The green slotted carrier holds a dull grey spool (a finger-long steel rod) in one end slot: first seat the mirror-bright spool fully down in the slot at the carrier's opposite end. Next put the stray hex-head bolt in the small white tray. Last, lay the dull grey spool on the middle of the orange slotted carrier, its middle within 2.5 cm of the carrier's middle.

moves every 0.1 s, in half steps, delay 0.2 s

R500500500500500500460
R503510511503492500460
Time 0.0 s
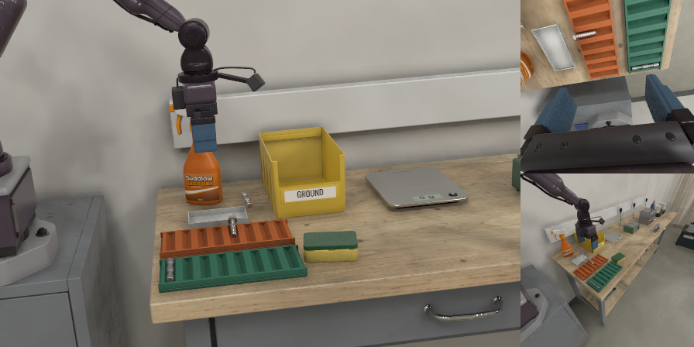C518 R469588561500600500511500401094e406498563

R507524530503478500460
R510538547506464500500
R512548558510450499500
R514552562511444497500
R514550562510442496500
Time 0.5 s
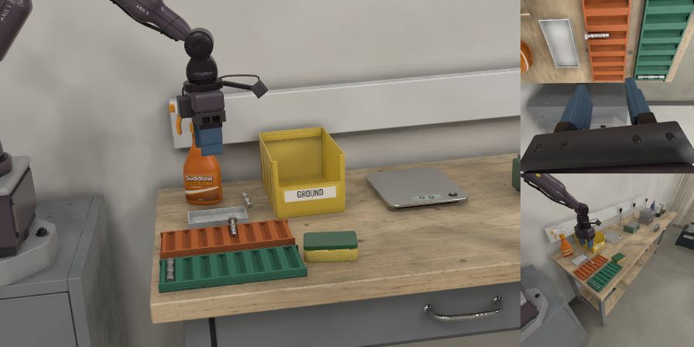C518 R471597572500600506541505409046e411502563

R512548561511442494500
R512548558511442494500
R514546557510444493500
R512546558511444492500
R512546561513442490500
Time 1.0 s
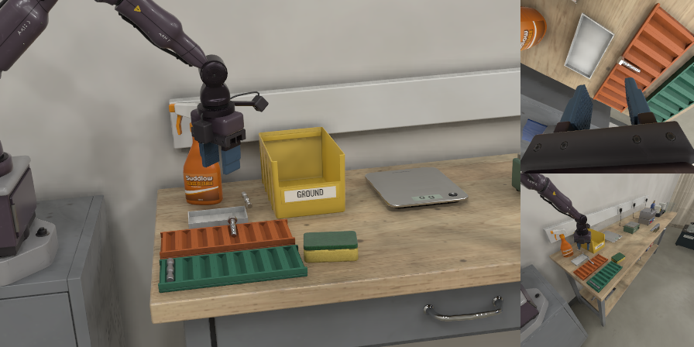C518 R475610588499599515583509445046e421511563

R512546561511442489500
R515544567511444489500
R517542574511444489500
R515536569509454489500
R512528558507468490500
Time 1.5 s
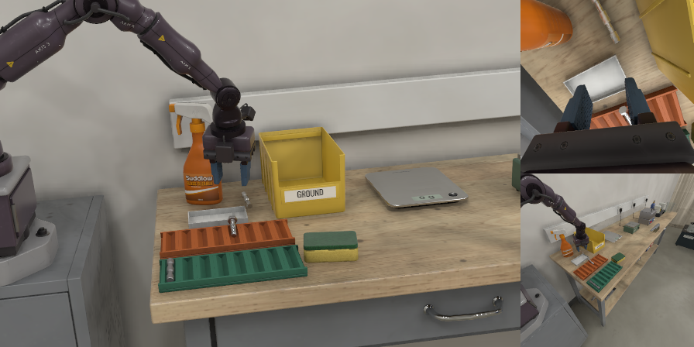C518 R478622607498597525600504496046e430525564

R508516540506482494500
R503506517
hold
hold
R500502500500500500500
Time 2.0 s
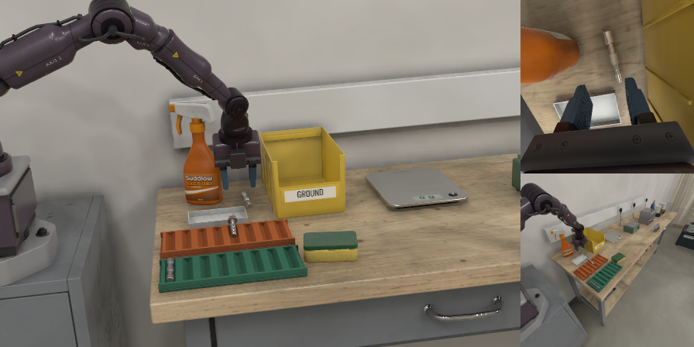C518 R480625614498596527600500507046e433531567

R503514506499500499500
R506528511
R504540516499500499500
R504546516497500497500
R504540513
R501528507
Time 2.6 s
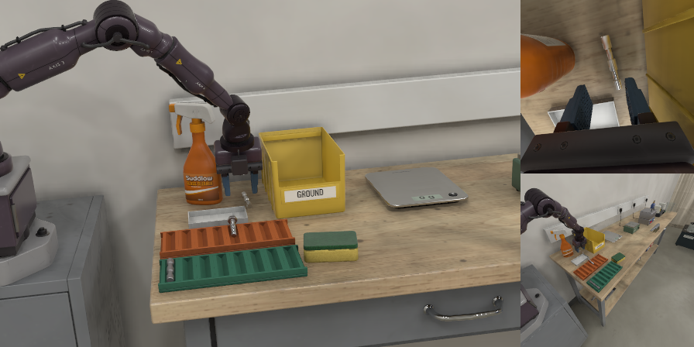C518 R481633617499597526600499507046e435537571

R500516503
R500508503
hold
R500502500
hold
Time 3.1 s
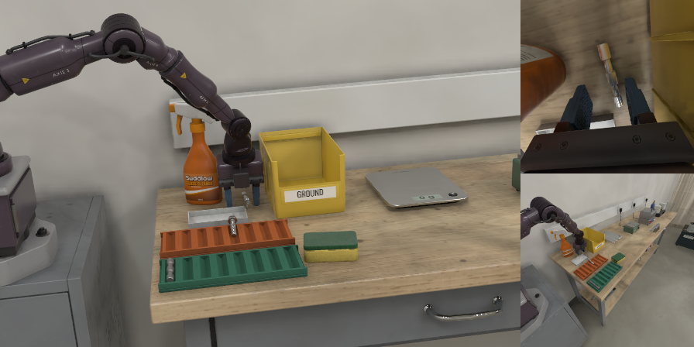C518 R481638618500597526600498507046e436541572

hold
R500498500500500500460
R500498500500500500460
R500500500500500500460
R500500500500500500479
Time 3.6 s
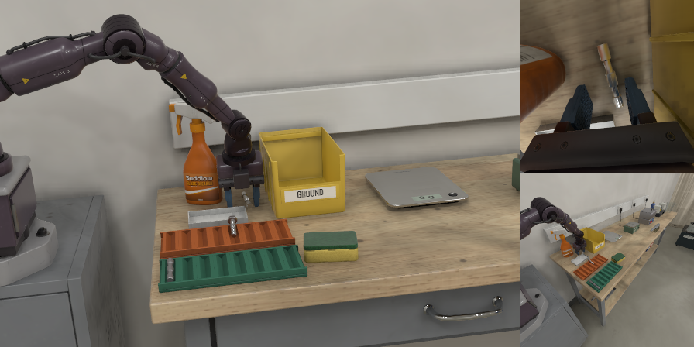C518 R481638618500597526600498507032e436540572

hold
hold
hold
R499494499
R499482499
R499462493
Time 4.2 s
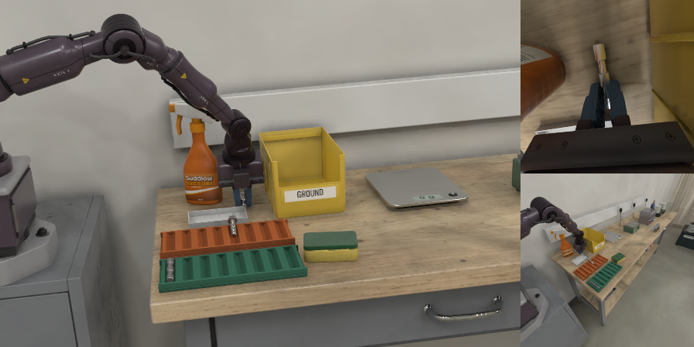C518 R481637618500597526600498507011e436540572

R499448484500500503500
R502450476
R502462473
R500480483
hold
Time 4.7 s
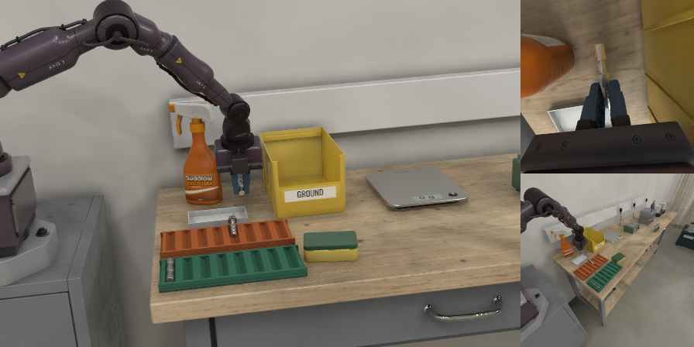C518 R481626613499597526600499507011e433532568

hold
R500500500
R500500494
R503500475
R505500451
R508500422
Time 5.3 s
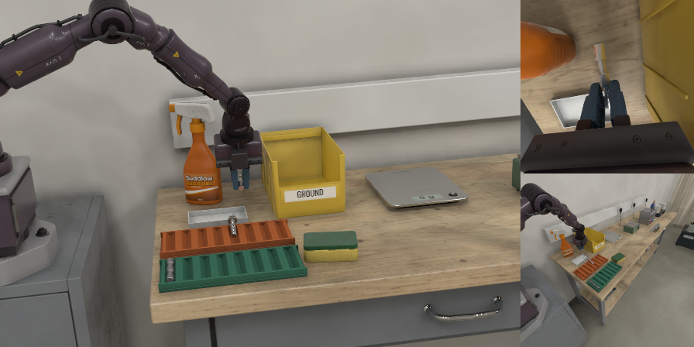C518 R481625610499597526600499507011e433531566

R510500405497498500500
R513500397
R519500397499498499500
R525500397497498497500
R530502400
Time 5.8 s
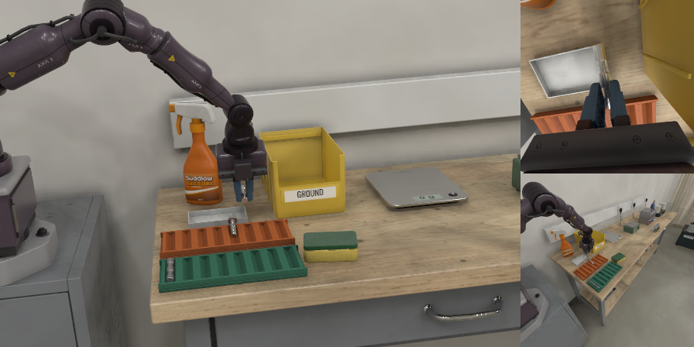C518 R485625585499597525600499509011e432530551

R535502401
R537502401499498499500
R539502403497498497500
R540502404
R542502406499500499500
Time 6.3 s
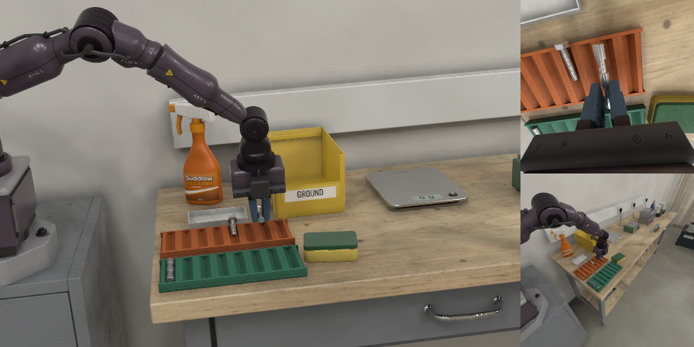C518 R493626561500597523599498510011e431538539

R540504407497498497500
R533506422
R523508444
R513506470
R504502490
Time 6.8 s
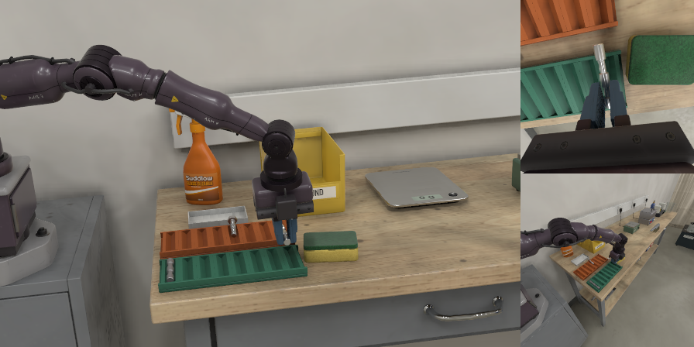C518 R503627536501598522599497511011e433553535

hold
hold
hold
R501510499
R501520499
R500526497
